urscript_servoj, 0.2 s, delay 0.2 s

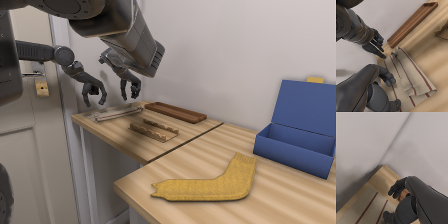R joints 69 24 -63 52 28 -78 77, 678 -306 62, 4 3 -100, 64 -77 1, 38, tips 15 20 124, 24 73 125, 6 74 125, -10 40 66, -22 39 60. L joints 78 -6 -89 47 75 -45 -3, 583 -157 60, 8 3 -100, -55 84 -2, 39, tips 15 -20 124, 24 -74 125, 7 -74 125, -10 -40 66, -21 -39 60. Torso joints 328. Base. Camera -242 -285 273, 93 -22 -30, -22 -97 3
servoj([1.2064, 0.4181, -1.1026, 0.9005, 0.4897, -1.3588, 1.3516]) # right
rq_move(155) # right
set_thumb([0.015, 0.020, 0.124]) # right
set_index([0.024, 0.073, 0.125]) # right
set_middle([0.006, 0.074, 0.125]) # right
set_ring([-0.010, 0.040, 0.066]) # right
set_little([-0.022, 0.039, 0.060]) # right
servoj([1.3568, -0.1123, -1.5458, 0.8260, 1.3111, -0.7825, -0.0458]) # left
rq_move(153) # left
set_thumb([0.015, -0.020, 0.124]) # left
set_index([0.024, -0.074, 0.125]) # left
set_middle([0.007, -0.074, 0.125]) # left
set_ring([-0.010, -0.040, 0.066]) # left
set_little([-0.021, -0.039, 0.060]) # left
set_torso([0.328])
set_base([0.000, 0.000, 0.0000])

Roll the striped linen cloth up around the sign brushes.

servoj([1.1822, 0.4135, -1.0748, 0.8747, 0.4887, -1.1602, 1.3190]) # right
set_thumb([0.015, 0.021, 0.124]) # right
set_middle([0.006, 0.073, 0.125]) # right
set_ring([-0.010, 0.041, 0.066]) # right
servoj([1.3886, -0.0875, -1.6453, 0.8482, 1.2064, -0.7150, 0.0121]) # left
rq_move(152) # left
set_index([0.024, -0.073, 0.125]) # left
set_middle([0.006, -0.073, 0.126]) # left
set_torso([0.327])
set_base([0.000, 0.000, 0.0001])
